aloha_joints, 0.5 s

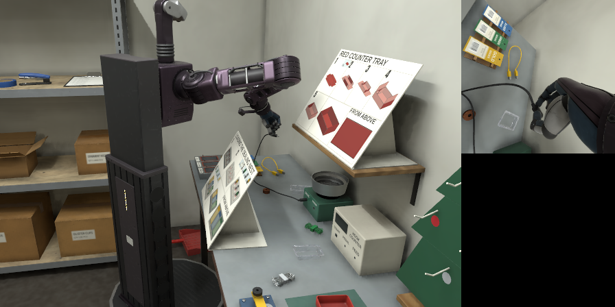R joints 126 63 -146 142 42 -69 61, 388 -257 234, 0 -46 -89, 93 31 -16, 2, tips 11 28 91, 16 47 92, 6 38 53, -8 36 46, -18 35 43. Torso joints 693. Base. Camera -780 -1155 705, 67 66 -35, 70 -71 1
[2.191, 1.096, -2.551, 2.480, 0.732, -1.212, 1.058, 0.03, 0.011, 0.028, 0.091, 0.016, 0.047, 0.092, 0.006, 0.038, 0.053, -0.008, 0.036, 0.046, -0.018, 0.035, 0.043, 0.693, 0.000, 0.000, 0.000]

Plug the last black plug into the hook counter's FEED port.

[2.219, 1.326, -2.517, 2.475, 0.741, -1.125, 0.638, 0.00, 0.013, 0.042, 0.083, 0.018, 0.033, 0.081, 0.006, 0.038, 0.053, -0.008, 0.037, 0.046, -0.018, 0.035, 0.043, 0.692, 0.000, 0.000, 0.000]
